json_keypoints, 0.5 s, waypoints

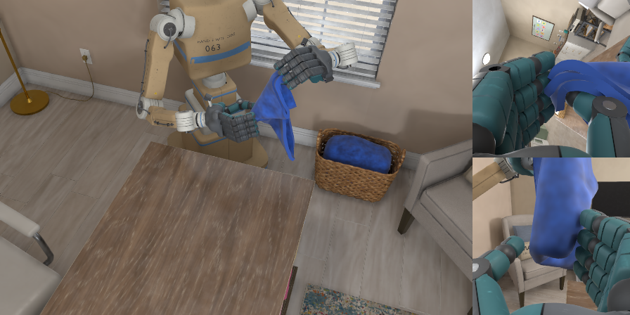R 640 -128 1022, 56 80 22, 82 -57 1, 76, tips 0 -54 180, 43 49 184, 14 49 184, -14 49 184, -43 49 184. L 714 -45 1225, 9 -100 4, -34 -6 -94, 0, tips 0 18 179, 43 -5 184, 14 -6 184, -14 -5 184, -43 -5 184. Camera 1728 -751 2145, -61 31 -73, 45 89 0
{"right": {"points": [573.7, -224.7, 995.9, 600.8, -100.9, 1021.3, 679.9, -156.0, 1022.7], "thumb": [0.0, -53.6, 180.4], "index": [42.7, 48.7, 183.6], "middle": [14.2, 48.7, 183.6], "ring": [-14.2, 48.7, 183.6], "little": [-42.7, 48.7, 183.6]}, "left": {"points": [703.6, 74.5, 1220.4, 710.5, -45.6, 1215.5, 717.4, -44.3, 1234.2], "thumb": [0.0, 18.3, 179.2], "index": [42.7, -5.5, 183.6], "middle": [14.2, -5.5, 183.6], "ring": [-14.2, -5.4, 183.6], "little": [-42.7, -5.4, 183.6]}}

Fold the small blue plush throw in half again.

{"right": {"points": [587.8, -207.3, 1001.9, 620.9, -87.9, 1027.4, 686.8, -133.3, 1028.6], "thumb": [0.0, -45.1, 180.4], "index": [42.7, 39.6, 183.7], "middle": [14.2, 39.6, 183.7], "ring": [-14.2, 39.6, 183.7], "little": [-42.7, 39.6, 183.7]}, "left": {"points": [704.4, 74.4, 1220.3, 710.2, -45.8, 1215.6, 717.0, -44.5, 1234.3], "thumb": [0.0, -4.2, 168.8], "index": [42.7, 4.8, 178.8], "middle": [14.2, 4.7, 178.8], "ring": [-14.2, 4.8, 178.8], "little": [-42.7, 4.8, 178.8]}}
